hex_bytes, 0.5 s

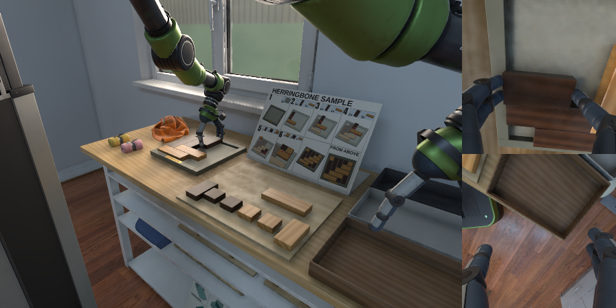R 297 278 344, 0 100 0, 100 0 -6, 126, tips 0 -75 146, 12 74 147, -12 74 147. L -90 446 1120, 3 100 1, -66 3 -75, 90, tips 0 53 145, 12 -54 147, -12 -54 147. Base. Camera 1269, 0 42 91, 100 1 0

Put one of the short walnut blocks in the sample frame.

80080080080080080000080080080080080080080080080080380382A800800800674800800800800800800800800800800800800
